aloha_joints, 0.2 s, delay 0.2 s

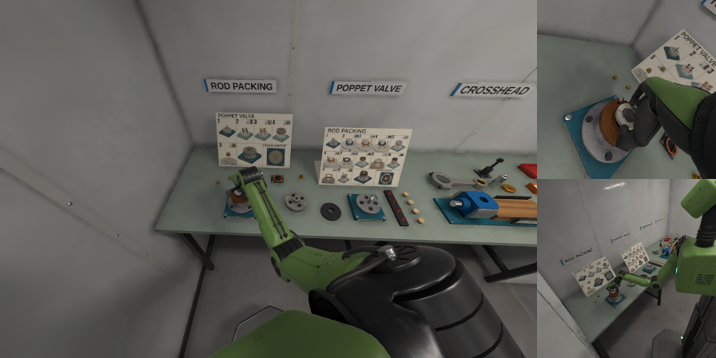R joints 24 -2 82 -68 -3, 622 -133 106, 1 0 -100, 100 6 1, 27, tips 16 19 107, 16 77 108, 6 45 63, -10 44 55. Torso joints 854. Base. Head -26 49. Camera 119 -34 757, 60 -29 -75, -44 -90 0
[0.425, -0.037, 1.423, -1.196, -0.055, 0.28, 0.016, 0.019, 0.107, 0.016, 0.077, 0.108, 0.006, 0.045, 0.063, -0.010, 0.044, 0.055, 0.854, 0.000, 0.000, 0.000, -0.451, 0.849]

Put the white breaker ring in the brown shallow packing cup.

[0.422, -0.037, 1.389, -1.160, -0.055, 0.13, 0.016, 0.037, 0.100, 0.019, 0.057, 0.100, 0.006, 0.045, 0.063, -0.010, 0.044, 0.055, 0.854, 0.000, 0.000, 0.001, -0.451, 0.849]
